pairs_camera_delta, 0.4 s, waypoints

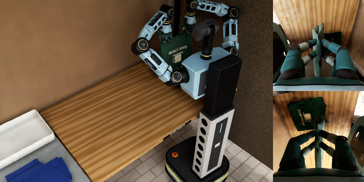R 364 -411 1954, 2 74 67, 53 57 -63, 2, tips 18 -11 128, 19 7 127, -19 8 128, -19 -12 129. L 191 -336 1878, 2 74 67, -53 -56 64, 4, tips 19 10 128, 19 -10 128, -19 -9 128, -19 10 129. Base. Camera 1364, -4 -77 -64

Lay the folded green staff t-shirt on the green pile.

R: position x=+1 y=+0 z=-1 rotation rx=+0.6 ry=-0.2 rz=+0.1 grip=-2 thumb thumb_x=+0 thumb_y=+23 thumb_z=-13 index index_x=+0 index_y=-29 index_z=-21 middle middle_x=+0 middle_y=-30 middle_z=-21 ring ring_x=+0 ring_y=+34 ring_z=-23 | L: position x=+1 y=+0 z=-1 rotation rx=+0.0 ry=-0.1 rz=+0.3 grip=-4 thumb thumb_x=+0 thumb_y=-22 thumb_z=-13 index index_x=+0 index_y=+33 index_z=-23 middle middle_x=+0 middle_y=+32 middle_z=-23 ring ring_x=+0 ring_y=-33 ring_z=-24 | base forward=+1 left=-12 turn_left=-0.2
